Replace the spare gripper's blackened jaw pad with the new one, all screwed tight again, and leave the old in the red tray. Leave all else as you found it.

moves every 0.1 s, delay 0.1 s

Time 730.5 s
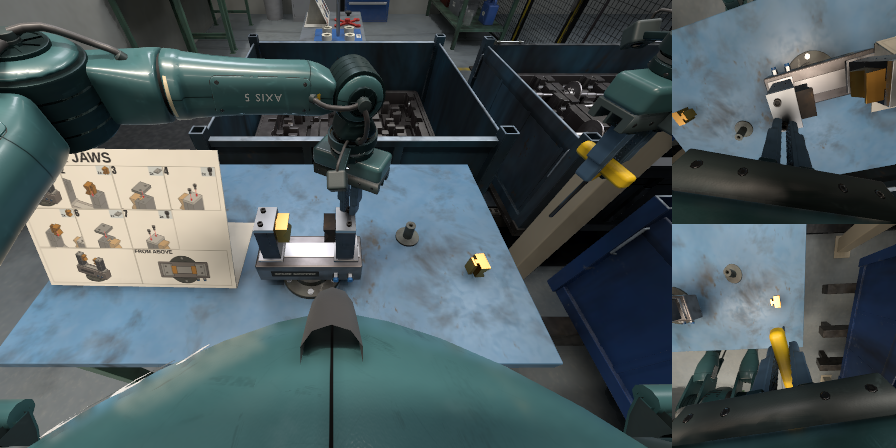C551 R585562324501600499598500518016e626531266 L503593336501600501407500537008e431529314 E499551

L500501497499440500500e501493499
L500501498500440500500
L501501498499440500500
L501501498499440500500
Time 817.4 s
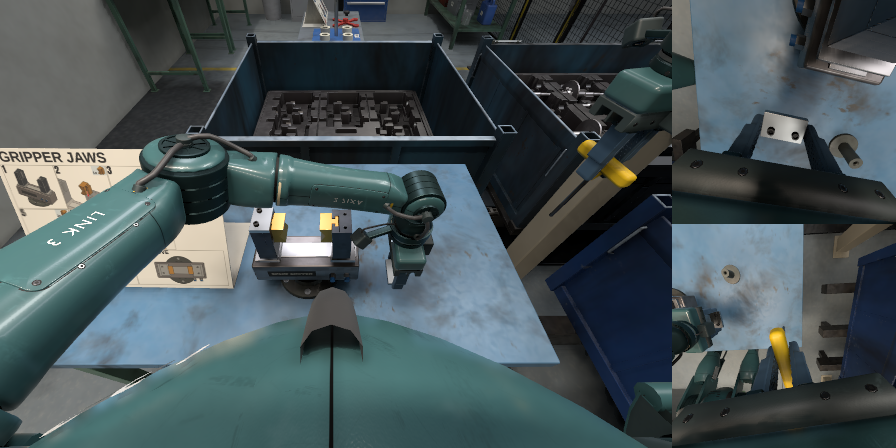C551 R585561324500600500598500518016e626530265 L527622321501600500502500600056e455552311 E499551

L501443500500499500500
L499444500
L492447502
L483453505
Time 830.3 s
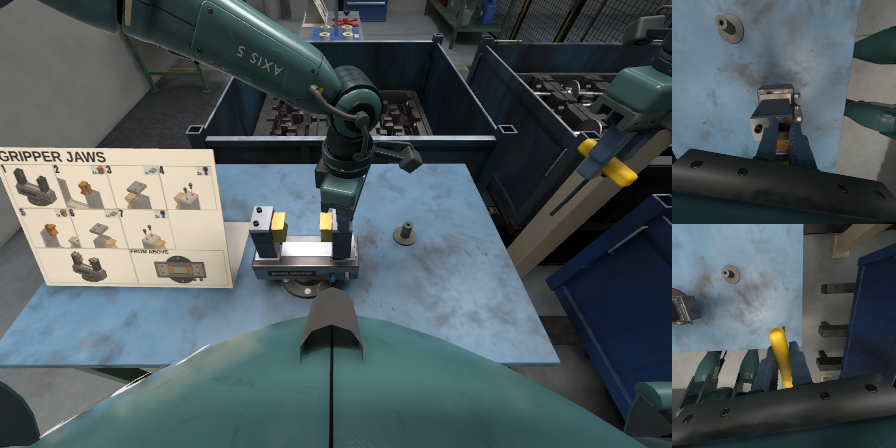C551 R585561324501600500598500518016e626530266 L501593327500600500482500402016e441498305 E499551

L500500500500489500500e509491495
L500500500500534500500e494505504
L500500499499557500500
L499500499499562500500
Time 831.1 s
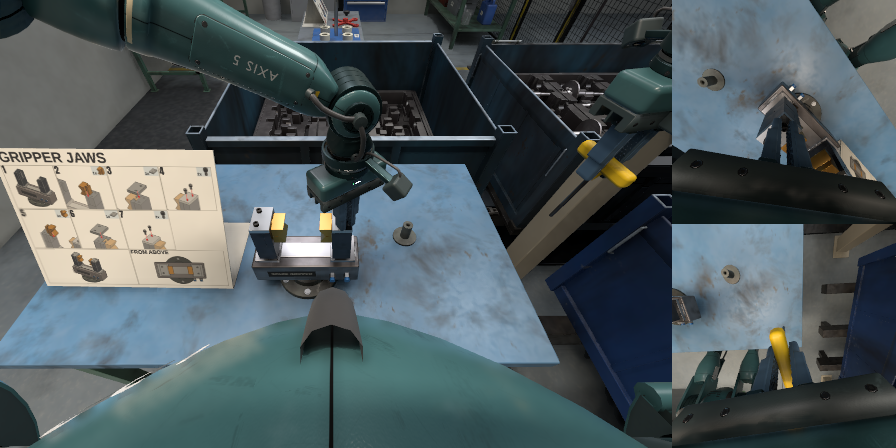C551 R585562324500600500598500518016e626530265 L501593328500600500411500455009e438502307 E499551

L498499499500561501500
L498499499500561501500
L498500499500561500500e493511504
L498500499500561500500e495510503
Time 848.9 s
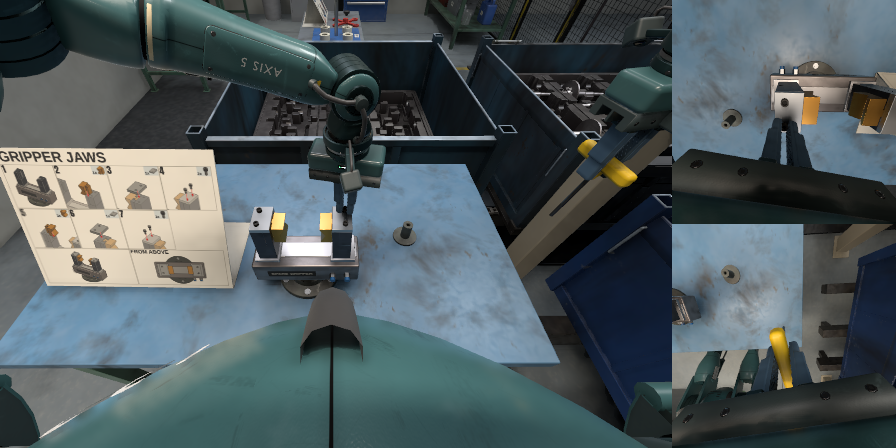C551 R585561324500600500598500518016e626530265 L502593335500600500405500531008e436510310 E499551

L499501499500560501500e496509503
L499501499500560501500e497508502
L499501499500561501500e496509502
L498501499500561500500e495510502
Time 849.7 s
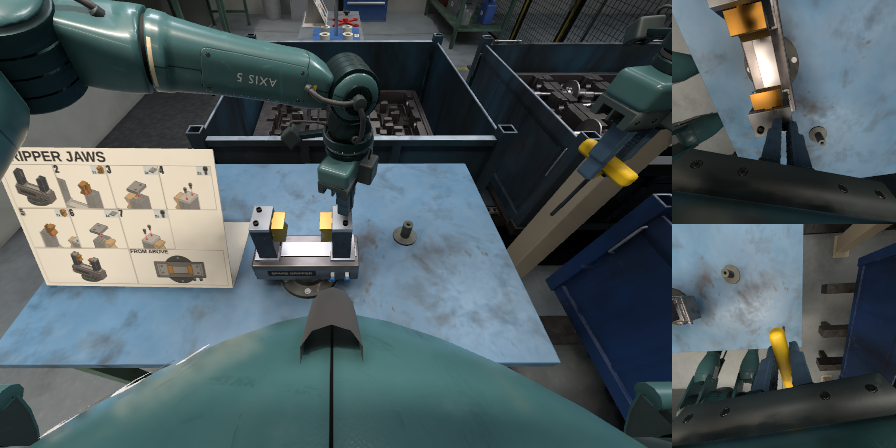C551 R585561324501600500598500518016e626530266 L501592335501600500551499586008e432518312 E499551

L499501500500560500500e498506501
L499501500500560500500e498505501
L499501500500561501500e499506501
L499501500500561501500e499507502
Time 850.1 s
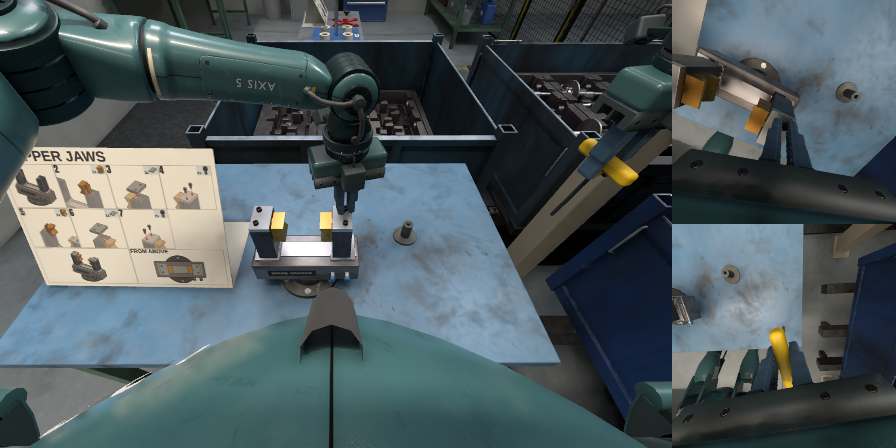C551 R585561324500600500598500518016e626530266 L501592335500600500599500513008e431521313 E499551

L499501500500560500500e498507501
L500501500500556500500e499505501
L500501500500536500500
hold
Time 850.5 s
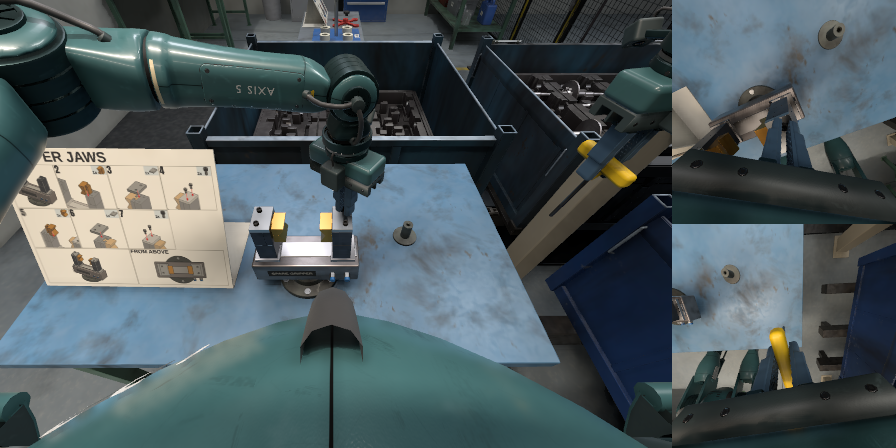C551 R585561324500600500598500518016e626530266 L501593336500600500574500432008e430524313 E499551

hold
hold
L500501500500475500514
L500501500500450500508
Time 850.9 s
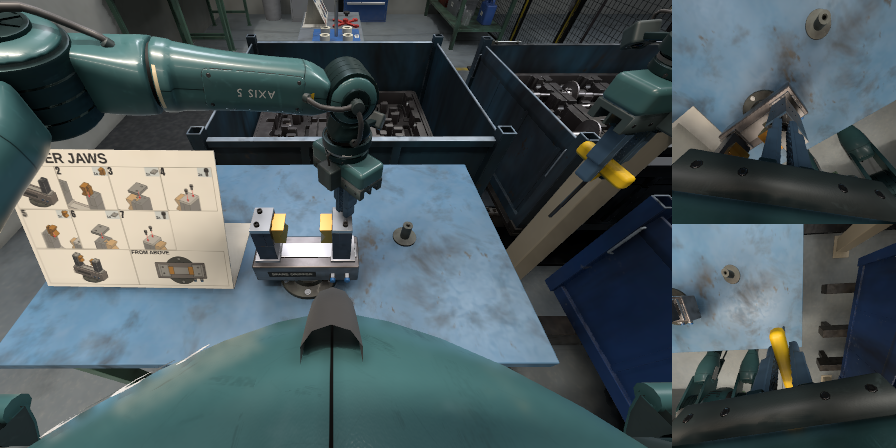C551 R585562324501600500598500518016e626530265 L501593336500600500565500424008e430525313 E499551

L500500500500440500500
L500500500500439500500e502492499
L500500500500439500500e503491498
L500500500500440500500e502492498
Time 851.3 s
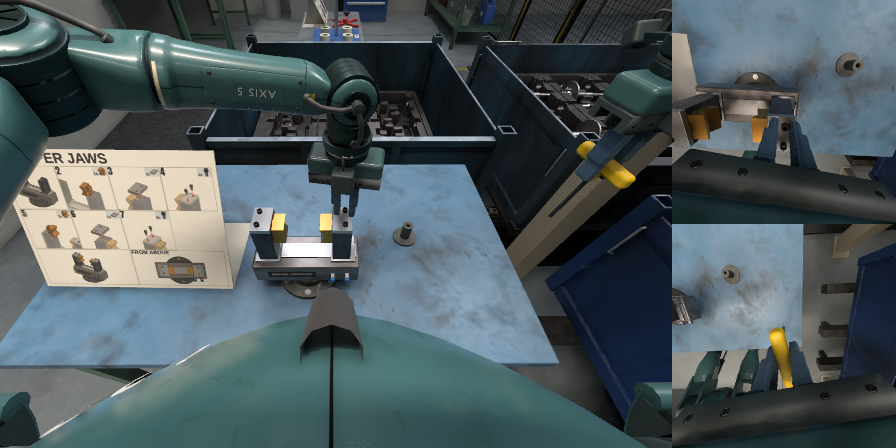C551 R585562324501600500598500518016e626531265 L501594335500600500600500506016e431522313 E499551

L500500499500440500500e502493499
L500500499500439499500e502492499
L500500500500439499500e502492498
L500499501500440500500e503492498
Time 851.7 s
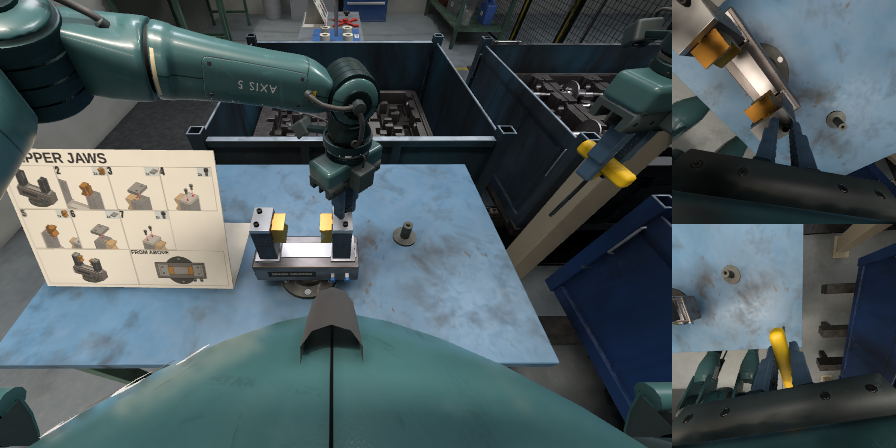C551 R585562324500600500598500518016e626530265 L501594335500600500567500574016e432519312 E499551

L500499500500440500500e504491498
L500500500500439500500e503490498
L500500500500439500500e504491498
L501500500500440500500e505490497
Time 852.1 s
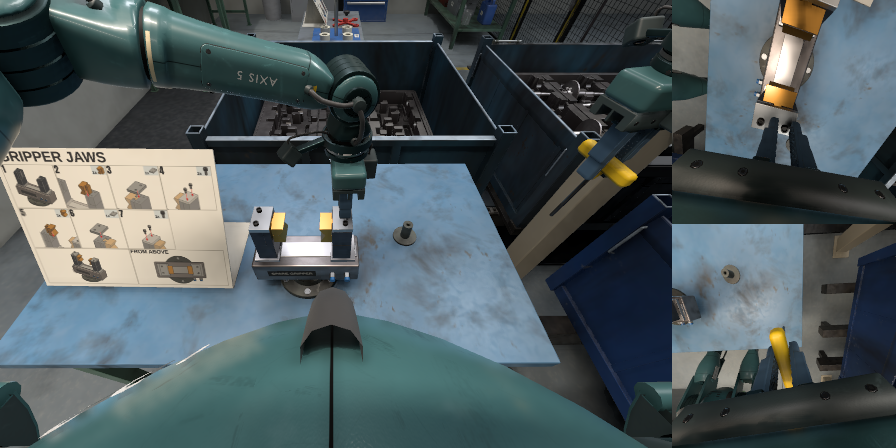C551 R585561324500600500598500518016e626530266 L501593335500600500483500599016e433515311 E499551

L501499500500440500500e505489497
L500499500500440500500e505488497
L500499500500439500500e506488496
L500500500500440500500e507488496
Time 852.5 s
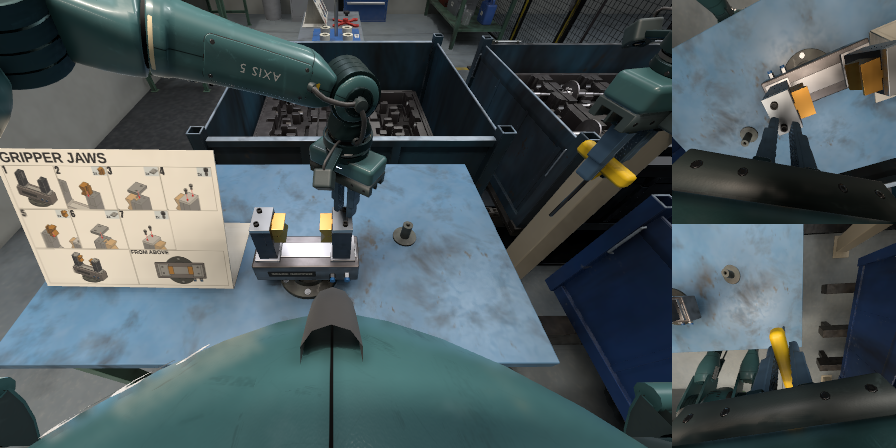C551 R585562324500600500598500518016e626531265 L501593335500600500408500539016e436510310 E499551

L501500500500440500500
L500500500500440500500
L500500500500439500500
L500499500500439500500
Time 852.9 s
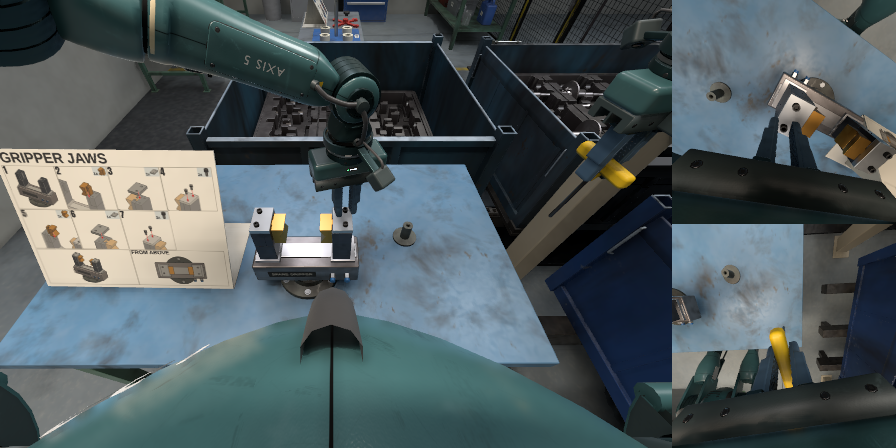C551 R585562324501600500598500518016e626530265 L502593335500600500407500463016e439506309 E499551

L500500500500440500500
L500500500500440500500
L499500500500439500500e516485490
L500500500500448500484
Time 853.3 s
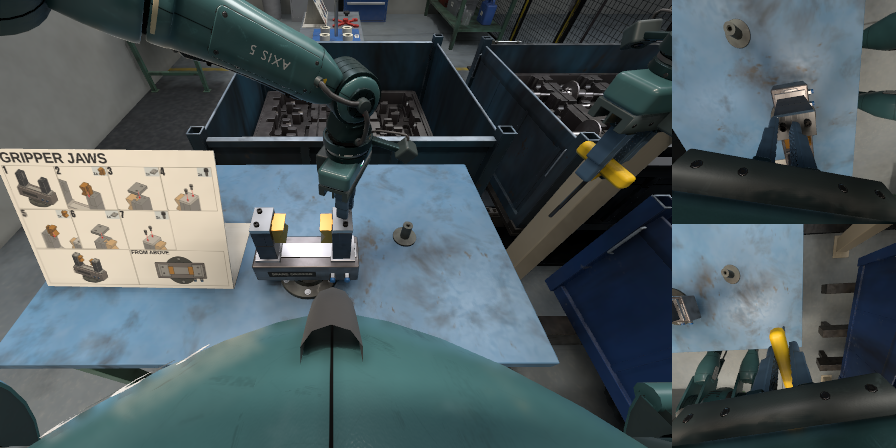C551 R585562324501600500598500518016e626530265 L501593336500600500472500404016e443501306 E499551

L500500500500490500500
L500500500500534500500
L500500499499556500500
L500501499500561500500
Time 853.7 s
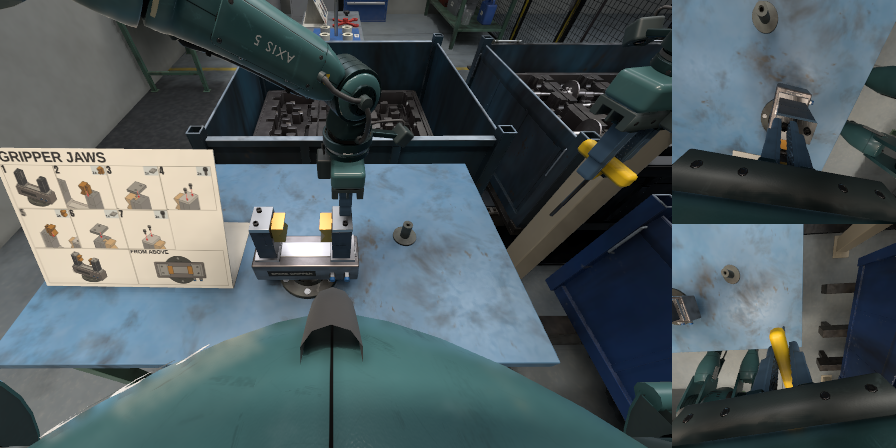C551 R585561324500600500598500518016e626530266 L501593336500600500490500400009e445498304 E499551

L500501499500561500500
L499501499500560500500
L500500499500560500500
L500500499500560500500
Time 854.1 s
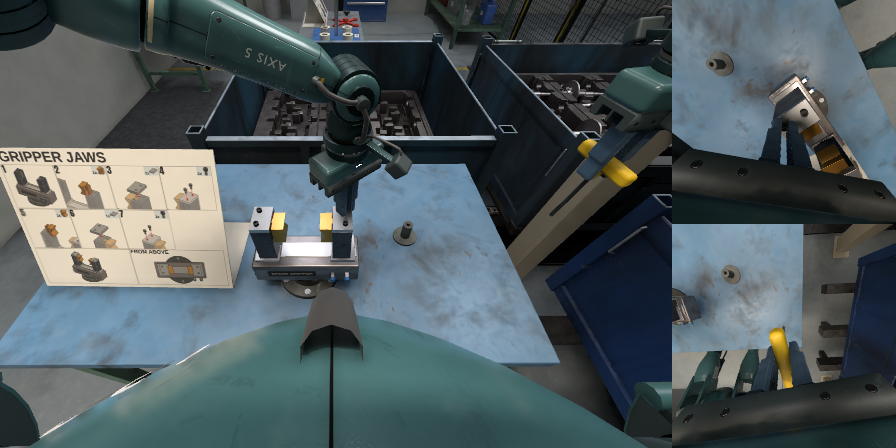C551 R585561324500600500598500518016e626530266 L502593336500600501416500446009e439505308 E499551

L500501499500561500500
L499501499500561500500e494511504
L499501499500560500500
L499501499500560501500
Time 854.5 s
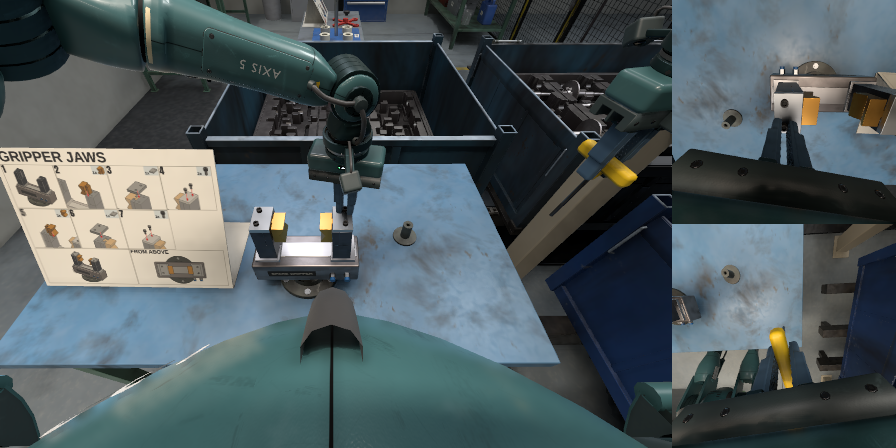C551 R585561324500600500598500518016e626530265 L502593335500600501405500532009e436510310 E499551

L499501499500561501500
L499501499499561500500
L499500499499561500500
L499500499500560501500e498507502
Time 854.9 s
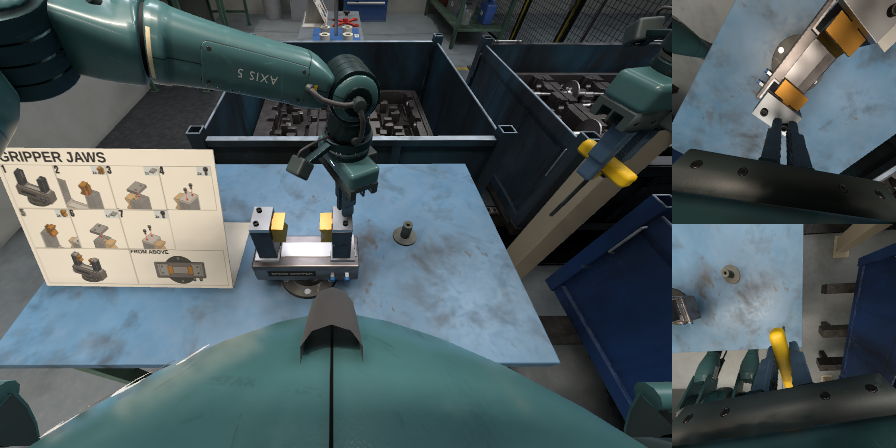C551 R585561324500600500598500518016e626530265 L501593335501600500466500594009e433515311 E499551

L499500499500560501500e498506501
L499500499500560500500e498507502
L499500500500560500500e497508502
L499500500500561500500e498508502
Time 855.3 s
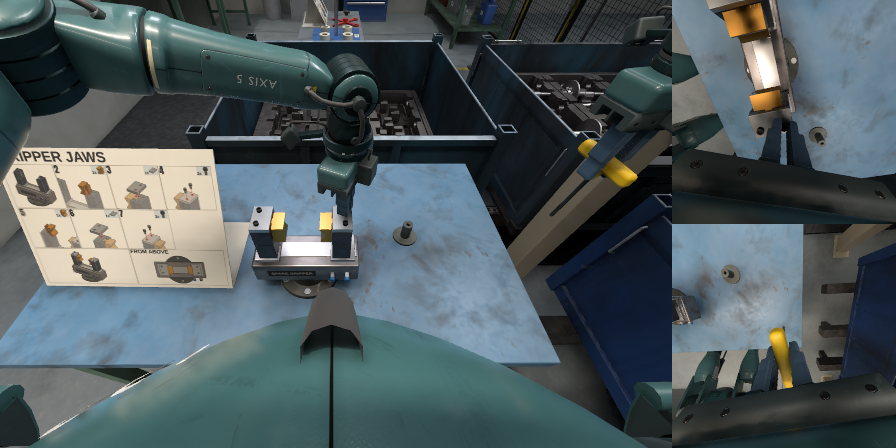C551 R585561324500600500598500518016e626530265 L501593335500600500552499586009e432519312 E499551

L499500499500561501500e498508501
L499500499500560501500e499507501
L499500499500560500500e498507501
L499500500500561500500e499506501
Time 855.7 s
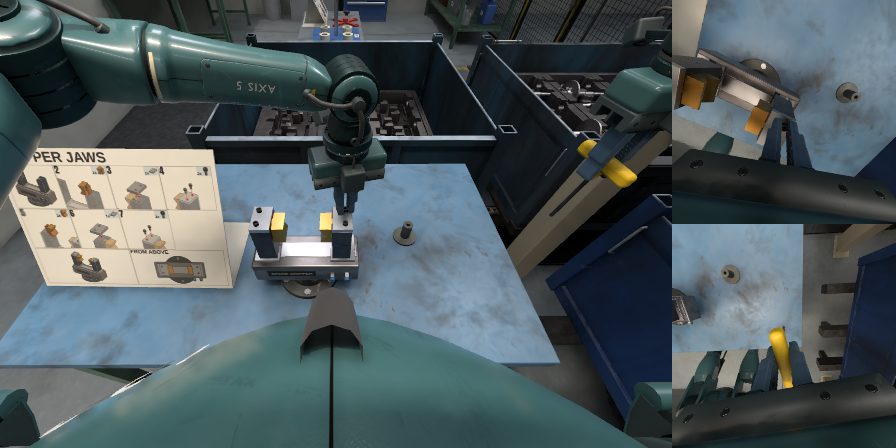C551 R585561324500600500598500518016e626530265 L501593335500600500599500513009e431522313 E499551

L499501500500561501500
L499501500500556501500
L499500500500535501500
L499500500500513501500
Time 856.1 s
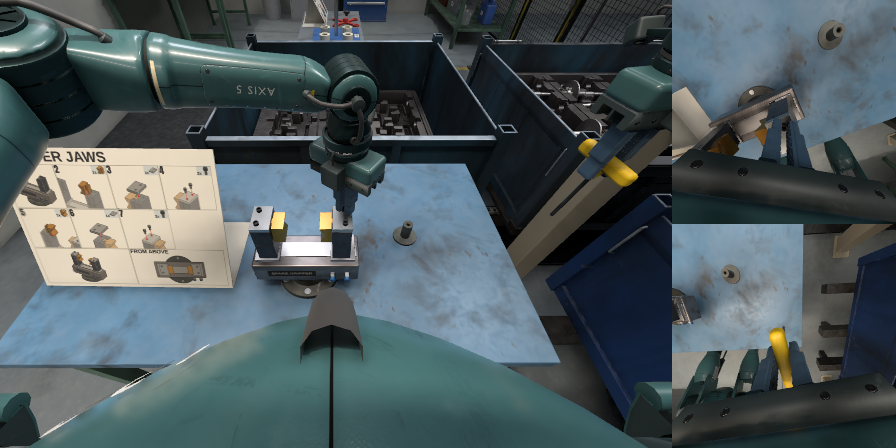C551 R585561324500600500598500518016e626530266 L501593336500600500574500432009e430525313 E499551

hold
L499500500500500500500
hold
L499500500500495500515
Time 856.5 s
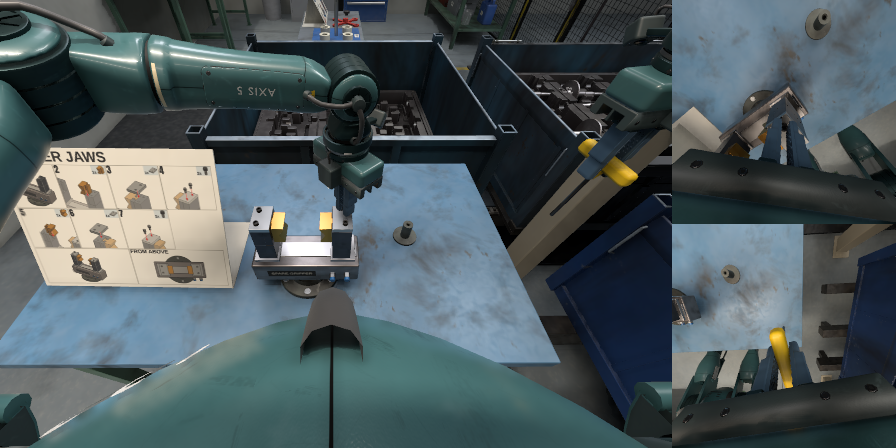C551 R585561324500600500598500518016e626530266 L501593336500600500565500424009e430525313 E499551

L498500500500474500507
L498500499500452500500
L500500499500442500500e503492499
L501500500500440500500e504491499
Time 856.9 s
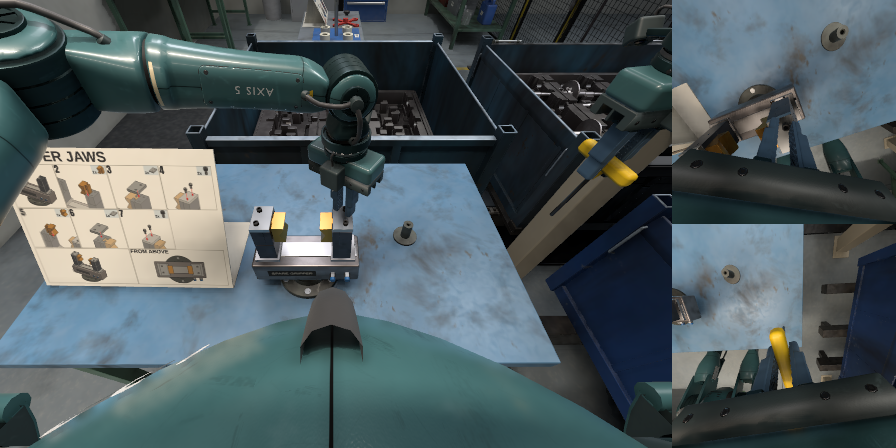C551 R585561324501600500598500518016e626530266 L501593336500600500588500452016e430524313 E499551

L501499501500439500500e503492499
L500500500500439500500e502493499
L500500500500440500500e502493499
L501500499500440499500e502493499
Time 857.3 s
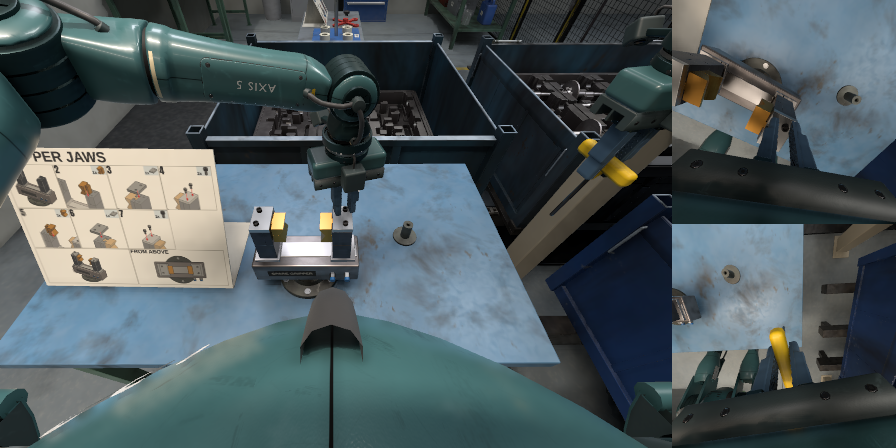C551 R585561324501600500598500518016e626530266 L501593335500600500592500538016e431521313 E499551

L501500500500439499500e502492499
L500500500500439500500e503492498
L500500500500440500500e503491498
L499500500500440500500e503491498
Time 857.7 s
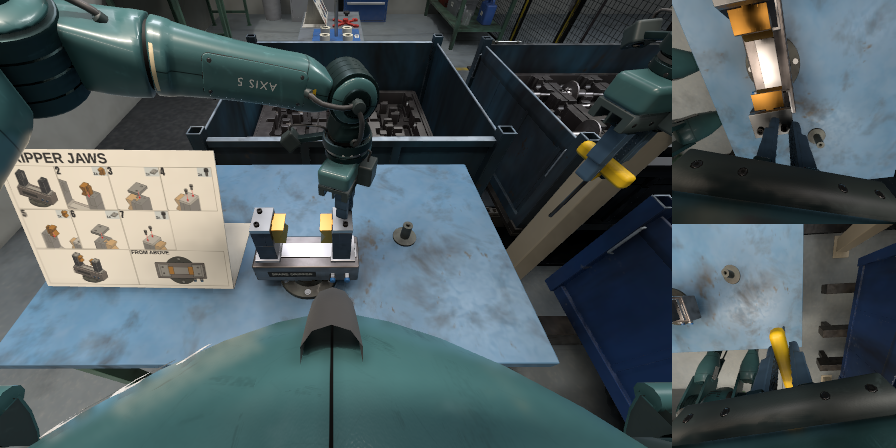C551 R585562324501600500598500518016e626530265 L501593335500600500528500596016e432518312 E499551

L500500500500440500500e503490498
L500501500500439500500e504491498
L501500500500439500500e505490497
L500500500500440500500e505489496
